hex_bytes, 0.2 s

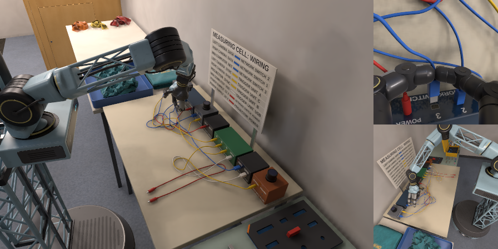R -53 860 1263, -19 96 22, -41 -28 87, 0, tips 0 -13 158, 30 97 175, 0 7 161, -30 97 175. Base. Camera 909, 1 62 79, 100 -1 0

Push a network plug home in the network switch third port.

7D480383180E7FE7EBFFF800800800800800800800800800800800800800800800
